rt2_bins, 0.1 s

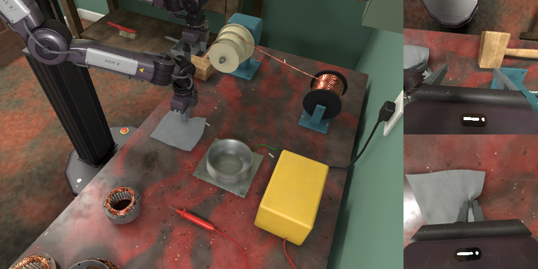R 444 23 15, 1 0 -100, -5 100 0, 11. L 388 216 135, 0 0 -100, 0 100 0, 110. Camera 830 -595 762, -30 58 -76, 89 46 -1

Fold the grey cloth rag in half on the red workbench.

0 128 128 128 128 128 128 243 128 128 128 128 128 128 0
